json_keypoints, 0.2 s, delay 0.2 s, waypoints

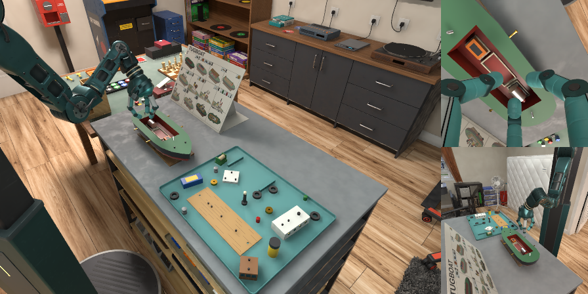R 438 -148 1004, 0 0 -100, 27 96 0, 34, tips 0 -25 153, 22 12 152, -22 13 153. Base. Camera -406 -652 1586, 76 18 -63, 23 -97 0
{"arm": {"points": [438.0, -147.7, 1124.2, 431.1, -173.6, 1004.2, 445.4, -121.8, 1004.2], "thumb": [0.0, -25.0, 152.8], "index": [21.6, 12.5, 152.2], "middle": [-22.2, 12.8, 152.6]}, "base": [0.0, 0.0, 0.000]}

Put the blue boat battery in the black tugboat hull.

{"arm": {"points": [438.6, -147.4, 1124.2, 431.3, -173.4, 1004.3, 445.0, -121.5, 1004.2], "index": [20.9, 12.4, 151.7], "middle": [-21.9, 13.1, 152.7]}, "base": [0.0, 0.0, -0.239]}
